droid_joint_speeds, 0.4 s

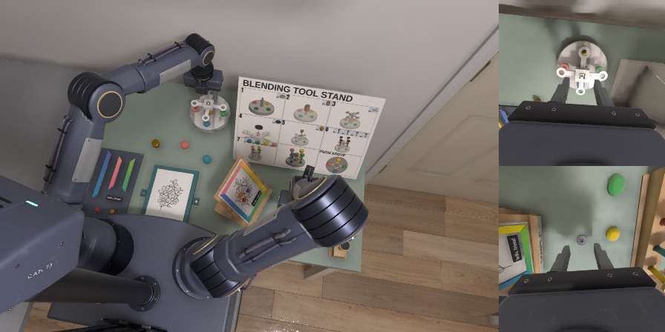R joints 40 20 3 131 -45 24 8, 277 -371 57, 0 0 -100, -7 -100 0, 46. L joints -25 68 -3 51 -17 70 32, 596 -33 123, 0 1 -100, 1 -100 -1, 46. Torso joints 541. Base. Camera -9 -276 1105, 36 6 -93, 17 -99 0

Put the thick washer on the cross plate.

[0.00, 0.00, 0.00, 0.00, 0.00, 0.00, 0.00, 0.58, 0.00, -0.02, 0.00, 0.00, 0.00, 0.02, 0.00, 0.58, 0.000, 0.000, 0.000, 0.000]
